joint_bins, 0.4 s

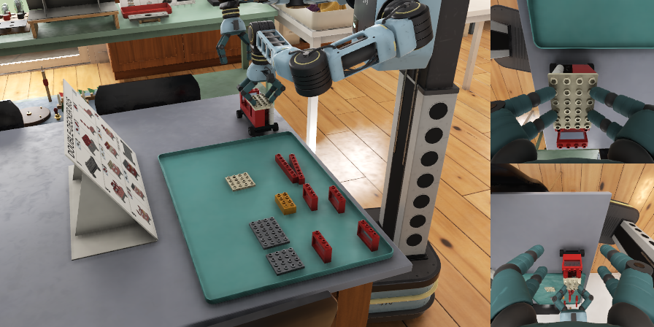R joints 59 57 -52 97 -86 95 23, 469 -241 919, -8 34 -94, -97 -22 0, 80, tips 19 -48 131, 19 48 131, -19 48 131, -19 -48 131. L joints 72 18 -83 99 -108 93 91, 416 -3 855, 3 -1 -100, 98 21 2, 41, tips 19 29 113, 19 -28 112, -19 -28 112, -19 29 113. Torso joints 652. Base. Camera 574 1417 1510, -6 -85 -52, -100 9 -3

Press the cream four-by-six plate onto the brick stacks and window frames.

128 129 128 129 128 128 129 182 128 128 128 128 128 128 128 128 128 128 128 128 131 129 131 132 131 132 130 59 128 128 128 128 128 128 128 128 128 128 128 128 128 128 128 128
